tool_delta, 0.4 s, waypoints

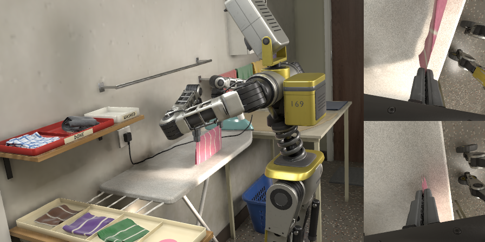R 132 503 1913, -2 100 1, 86 2 -52, 2. L 14 503 1717, -2 100 1, 85 3 -52, 2. Base. Camera 1513, -2 24 97, 99 10 0

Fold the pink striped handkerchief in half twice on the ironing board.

R499535487503500501499 L500531489503500502498 B500500500
